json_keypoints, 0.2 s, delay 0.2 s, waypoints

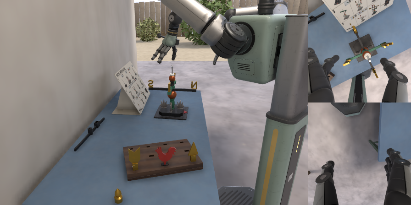R 459 -373 273, 0 0 -100, 76 65 0, 126, tips 0 -75 145, 23 74 147, 0 74 147, -23 74 147. L 541 112 351, 23 5 -97, 14 -99 -2, 105, tips 0 63 145, 23 -103 129, 0 -60 147, -23 -103 129. Base. Camera -440 1050 609, 71 -60 -36, -65 -76 -2
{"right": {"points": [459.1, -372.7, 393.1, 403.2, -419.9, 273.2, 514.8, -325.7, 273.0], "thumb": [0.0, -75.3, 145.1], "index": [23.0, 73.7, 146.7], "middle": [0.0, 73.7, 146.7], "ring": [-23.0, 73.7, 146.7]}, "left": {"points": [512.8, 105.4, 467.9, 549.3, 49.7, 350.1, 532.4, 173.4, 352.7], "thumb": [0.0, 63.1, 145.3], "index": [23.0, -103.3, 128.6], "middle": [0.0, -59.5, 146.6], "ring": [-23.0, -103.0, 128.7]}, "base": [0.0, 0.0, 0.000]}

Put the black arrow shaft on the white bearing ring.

{"right": {"points": [459.6, -371.4, 393.3, 403.6, -418.8, 273.5, 515.3, -324.6, 273.1], "ring": [-23.0, 73.6, 146.8]}, "left": {"points": [513.2, 186.3, 454.5, 562.7, 149.5, 339.2, 537.8, 250.5, 343.3], "thumb": [0.0, 50.9, 144.7], "index": [23.0, -103.2, 128.8], "middle": [0.0, -50.2, 146.3], "ring": [-23.0, -102.3, 128.9]}, "base": [0.4, 0.0, -0.001]}
